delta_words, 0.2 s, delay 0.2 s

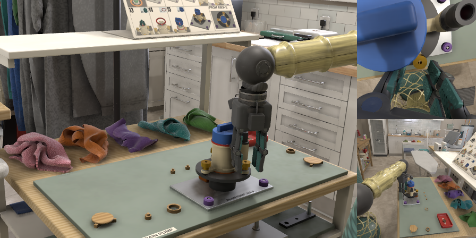R 178 425 1046, 0 100 0, 99 0 16, 38. Camera 533, 1 30 95, 100 -3 0

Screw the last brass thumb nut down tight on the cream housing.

R right 10 down 1 away 7 ccw 42 close 6
